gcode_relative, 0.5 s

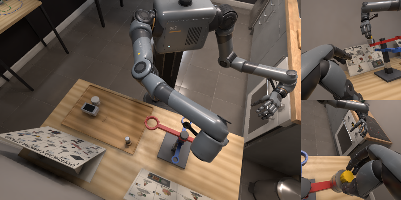R 650 -19 318, -4 -1 -100, -31 95 0, 28, tips 17 24 124, 26 69 125, 6 69 124, -13 40 66. L 494 354 208, 15 -73 -67, -68 41 -60, 96, tips 17 13 122, 29 -106 123, 6 -107 125, -18 -107 121. Base. Camera 795 -291 976, -50 9 -86, 16 99 1

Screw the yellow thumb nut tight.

T1 G91 G1 X0.0 Y0.0 Z0.0 A0.0 B0.0 C0.0 S5.6
T1 M100 (thumb) 2.7 22.4 -9.0
T1 M100 (index) -0.7 -9.9 -3.8
T1 M100 (middle) 0.0 -8.3 -4.1
T1 M100 (ring) 0.0 0.0 -3.1
